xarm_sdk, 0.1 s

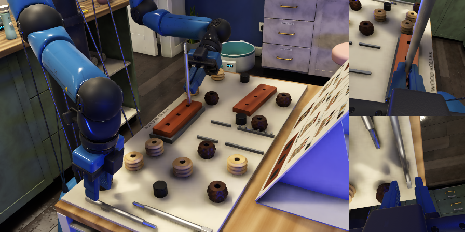R 596 -347 60, -23 -6 -97, 25 -97 0, 28. L 470 59 92, 23 -85 -47, -97 -26 0, 9. Base. Camera 1149 -620 559, -64 58 -50, 70 71 -7
right.set_servo_cartesian([595.5, -346.6, 59.6, -180.0, 13.8, 14.5])
right.set_gripper_position(253)
left.set_servo_cartesian([470.5, 59.3, 92.4, -179.5, -62.2, -75.4])
left.set_gripper_position(79)
base.move(0.0, 0.0, 0.0)

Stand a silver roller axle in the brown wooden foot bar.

right.set_servo_cartesian([595.9, -346.6, 59.1, -180.0, 13.8, 14.5])
left.set_servo_cartesian([468.2, 57.7, 88.6, -180.3, -63.0, -74.5])
left.set_gripper_position(4)
